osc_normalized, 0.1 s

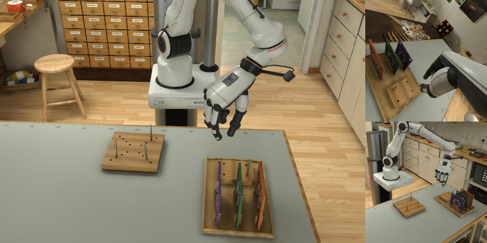R 609 160 155, 0 -1 -100, 45 -89 1, 7, tips 21 46 177, 22 87 178, 9 62 105, -14 57 94, -30 55 84. Base. Camera 1461 37 772, -83 0 -56, 0 100 1

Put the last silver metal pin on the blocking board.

[0.053, 0.088, -0.012, 0.000, 0.000, 0.000, 0.90, 0.000, 0.000, 0.000, 0.000, 0.000, 0.000, 0.000, 0.000, 0.000, 0.000, 0.000, 0.000, 0.000, 0.000, 0.000, 0.000, 0.000, 0.000]
